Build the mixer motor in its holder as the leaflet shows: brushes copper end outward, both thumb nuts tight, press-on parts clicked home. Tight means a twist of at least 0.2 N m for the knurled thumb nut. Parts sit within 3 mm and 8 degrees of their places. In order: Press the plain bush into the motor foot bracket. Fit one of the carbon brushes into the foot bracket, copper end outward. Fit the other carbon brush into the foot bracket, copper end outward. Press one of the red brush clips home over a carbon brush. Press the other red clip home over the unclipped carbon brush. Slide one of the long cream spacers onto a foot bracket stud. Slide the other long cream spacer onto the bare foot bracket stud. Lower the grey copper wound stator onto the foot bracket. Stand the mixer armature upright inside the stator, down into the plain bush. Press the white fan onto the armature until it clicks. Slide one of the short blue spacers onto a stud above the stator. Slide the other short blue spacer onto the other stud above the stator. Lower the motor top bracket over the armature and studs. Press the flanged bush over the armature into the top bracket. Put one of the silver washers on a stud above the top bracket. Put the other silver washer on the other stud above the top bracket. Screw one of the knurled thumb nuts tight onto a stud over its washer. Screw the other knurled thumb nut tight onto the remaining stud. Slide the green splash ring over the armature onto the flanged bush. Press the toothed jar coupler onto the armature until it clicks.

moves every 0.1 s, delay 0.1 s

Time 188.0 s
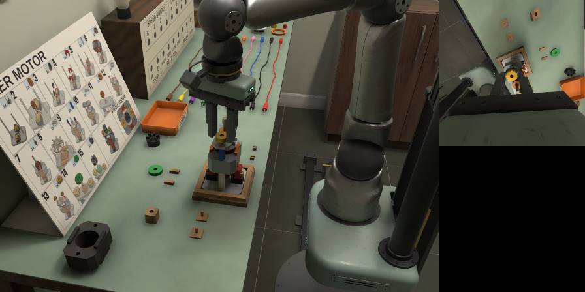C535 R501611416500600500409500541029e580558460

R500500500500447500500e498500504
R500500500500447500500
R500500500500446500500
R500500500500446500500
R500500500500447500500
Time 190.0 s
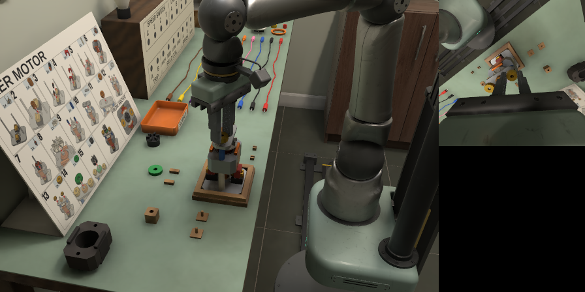C535 R501611416500600500427500432023e580558461

R500500500500558500500
R500500500500558500500
R500500500500557500500
R500500500500557500500
R500500500500558500500e499500502
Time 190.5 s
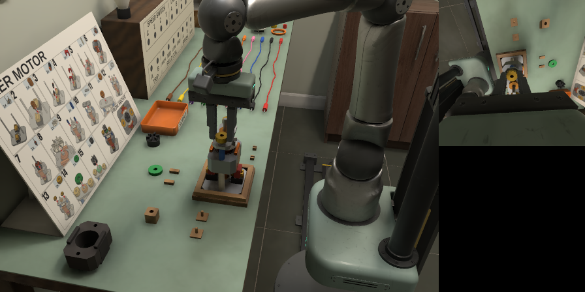C535 R501611416500600500407500536023e580558460

R500500500500558500500
R500500500500557500500
R500500500500557500500
R500500500500558500500
R500500500500558500500
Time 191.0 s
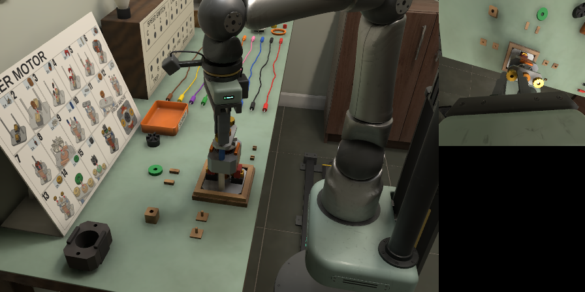C535 R501611416500600500491500600023e580558460

R500500500500558500500
R500500500500558500500
R500500500500557500500
R500500500500557500500
R500500500500558500500
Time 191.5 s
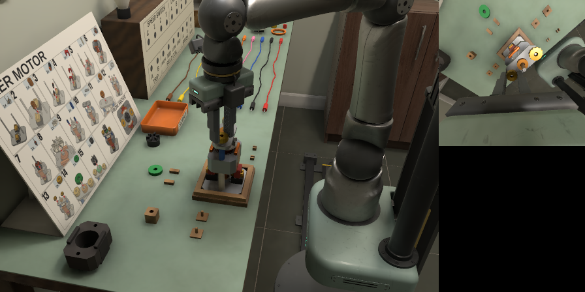C535 R501611416500600500585500552023e581558459

R500500500500558500500
R500500500500557500500
R500500500500558500500
R500500500500549500500
R500500500500526500500
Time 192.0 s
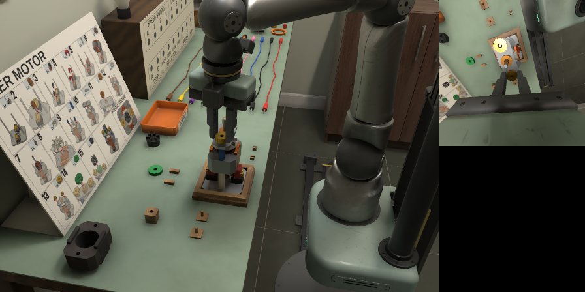C535 R501611416500600500584500446023e581558458

hold
hold
R500500500500500500515
R500500500500500500505
hold
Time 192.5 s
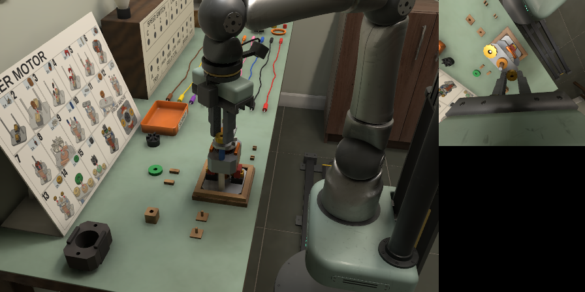C535 R501611416500600500570500428023e581558458

hold
R500500500500498500500
R500500500500480500500
R500500500500457500500
R500500500500445500500
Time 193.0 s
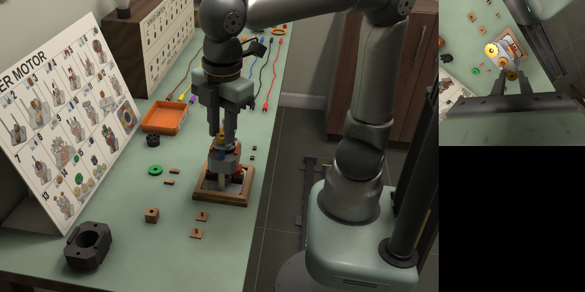C535 R501611416500600500579500438028e581558458

R500500500500442500500
R500500500500442500500
R500500500500443500500
R500500500500443500500
R500500500500442500500
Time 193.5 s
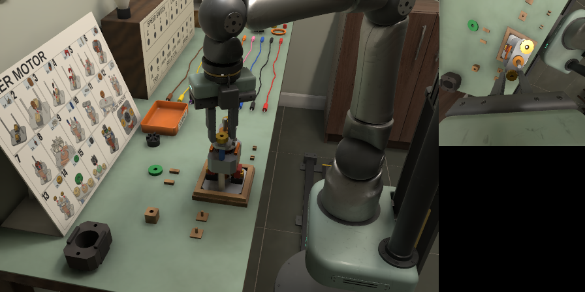C535 R501612416500600500591500541028e581558458

R500500500500442500500
R500500500501443500500
R500500500501443500500
R500500500500442499500
R500500500500442499500
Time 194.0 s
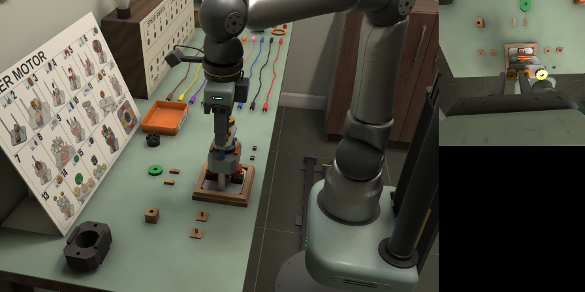C535 R501612416500600500504500600028e581558458

R499500500500442500500
R500500500500442500500
R500500500500443500500e498500504
R500500500500443500500
R500500500500442500500
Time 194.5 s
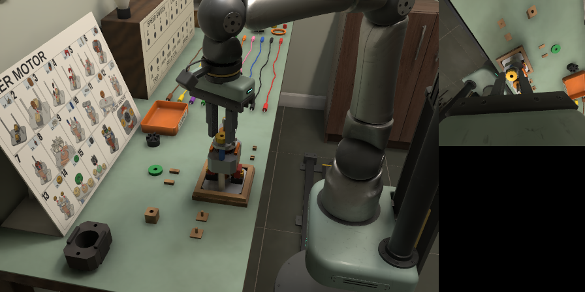C535 R501611416500600500412500547028e580558459

R500500501500443500500
R500500500500443500500
R500500500500442500500
R500500500500442500500
R500500500500442500500
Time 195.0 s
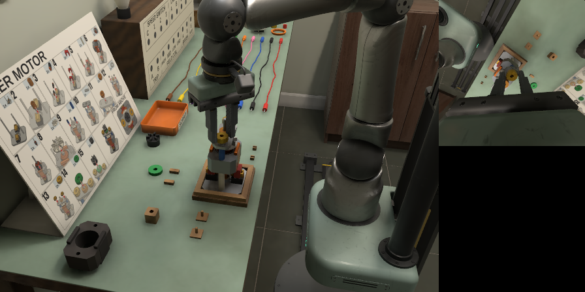C535 R501612416500600500419500441028e580558459

R500500500500443500500
R500500500500443500500
R500500500500444500490
R500500500500462500500
R500500500500486500500
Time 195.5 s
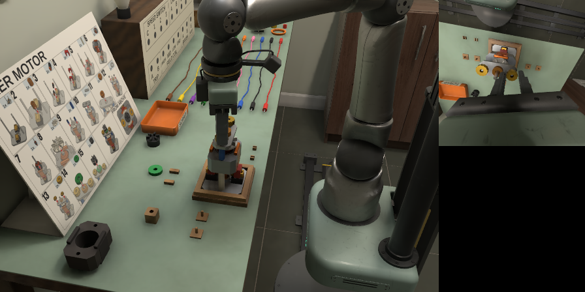C535 R501612416500600500516500401023e580558459

hold
R500500500500501500494
R500500500500520500500
R500500500500544500500
R500500500500555500500
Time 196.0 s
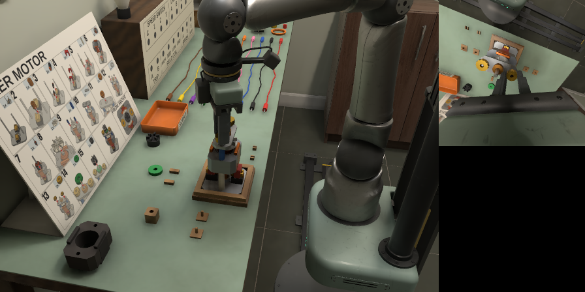C535 R501612416500600500516500401023e580558459

R500500500500557501500
R500500500500558501500
R500500500500558500500
R500500500500557500500e498500502
R500500500500557500500
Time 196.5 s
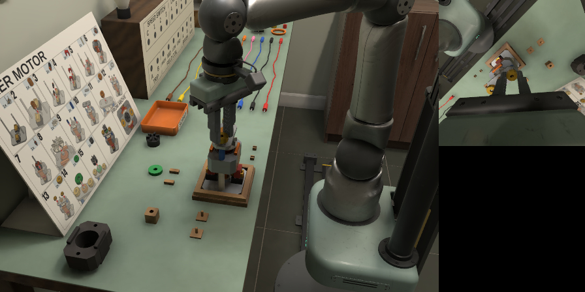C535 R501612416500600500419500441023e581558458

R500500500500558500500
R500500500500558500500
R500500500500557500500
R500500500500557500500
R500500500500558501500
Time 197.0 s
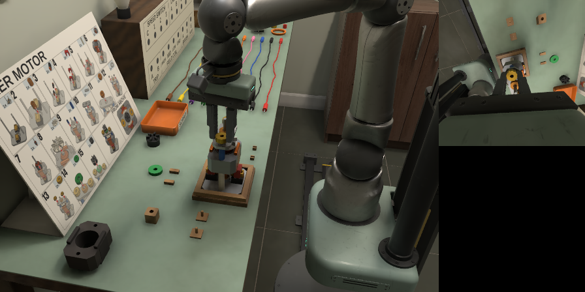C535 R501612416500600500411500546023e580558459

R500500500500558501500
R500500500500558500500
R500500500500558500500
R500500500500557500500
R500500500500557500500
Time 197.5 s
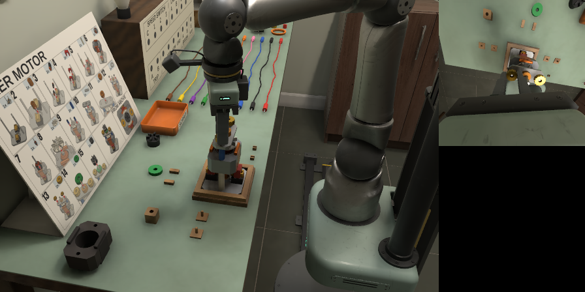C535 R501612416500600500503500600023e581558458

R500500500500558500500
R500500500500558500500
R500500500500558500500
R500500500500557500500
R500500500500557500500
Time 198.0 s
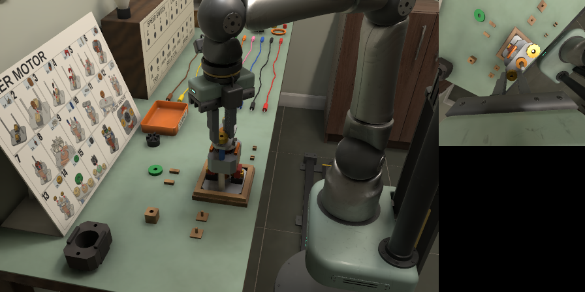C535 R501612416500600500591500542023e581558458

R500500500500558500500
R500500500500558501500
R500500500500556500500
R500500500500537500500
R500500500500514500500
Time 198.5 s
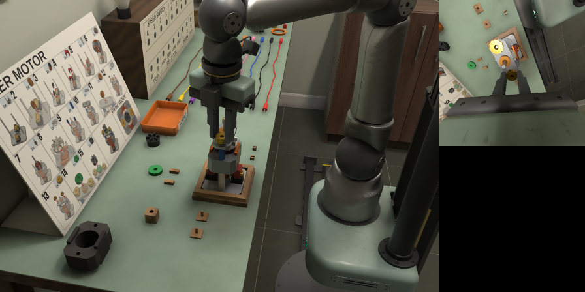C535 R501612416500600500578500438023e581558457

hold
hold
R500500500500500500515
R500500500500500500505
hold
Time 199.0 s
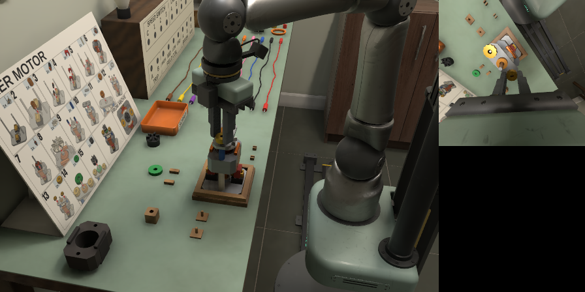C535 R501612416500600500570500428025e581558457

hold
R500500500500491500500
R500500500500468500500
R500500500500449500500
R500500501500443500500
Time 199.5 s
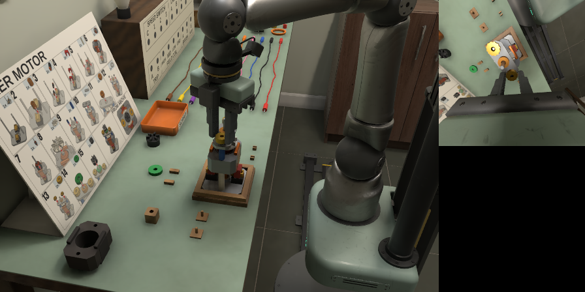C535 R501612416500600500584500446028e581558457

R500500501500443500500
R500500500500443500500
R500500499500442500500
R500500500500442500500
R500500500500442500500
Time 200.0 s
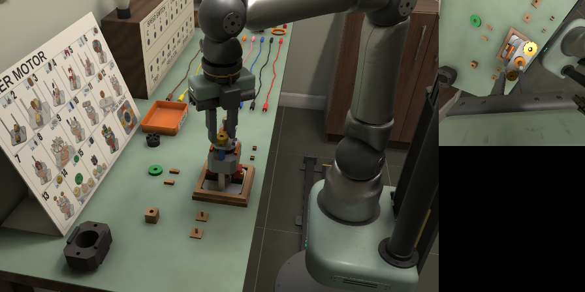C535 R501612416500600500586500551028e581558457

R500500500500443500500
R500500500500443500500
R500500500500442500500
R500500500500442500500
R500500500500442500500
